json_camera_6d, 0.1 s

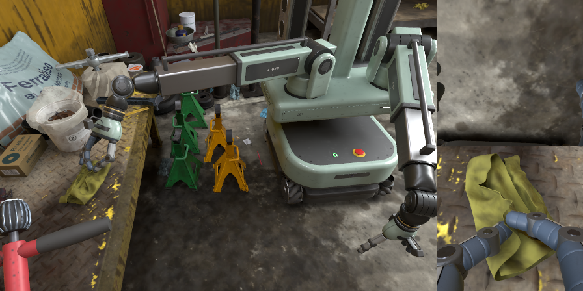R -359 61 755, -33 94 -1, -89 -31 32, 22, tips 0 -6 144, 12 4 143, -12 61 148. L 533 328 834, 4 73 68, -100 8 -3, 126, tips 0 75 145, 12 -74 147, -12 -74 147. Camera 1024, -4 -73 -68
{"right": {"position": [-0.359, 0.061, 0.755], "rotation": [-0.301, -0.115, -0.947, -0.895, -0.309, 0.322], "gripper": 0.022, "thumb": [0.000, -0.006, 0.144], "index": [0.012, 0.004, 0.143], "middle": [-0.012, 0.061, 0.148]}, "left": {"position": [0.533, 0.328, 0.834], "rotation": [0.077, 0.675, -0.734, -0.996, 0.083, -0.028], "gripper": 0.126, "thumb": [0.000, 0.075, 0.145], "index": [0.012, -0.074, 0.147], "middle": [-0.012, -0.074, 0.147]}}

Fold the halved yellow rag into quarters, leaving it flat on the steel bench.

{"right": {"position": [-0.362, 0.055, 0.752], "rotation": [-0.369, -0.142, -0.918, -0.896, -0.208, 0.392], "gripper": 0.007, "thumb": [0.000, -0.004, 0.143], "index": [0.012, 0.001, 0.142], "middle": [-0.012, 0.063, 0.148]}, "left": {"position": [0.533, 0.328, 0.834], "rotation": [0.077, 0.675, -0.733, -0.996, 0.083, -0.029], "gripper": 0.126, "thumb": [0.000, 0.075, 0.145], "index": [0.012, -0.074, 0.147], "middle": [-0.012, -0.074, 0.147]}}
